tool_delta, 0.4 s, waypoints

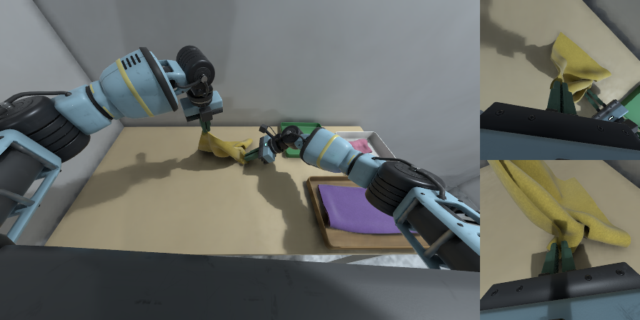R 34 531 438, -76 64 10, 14 0 99, 8. L -118 364 430, -7 98 16, 90 0 43, 2. Base. Head 3 52. Camera 562, 0 78 62, 100 0 0

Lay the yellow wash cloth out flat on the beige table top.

R499500501500500500497 L500500500500500500501 B500500500
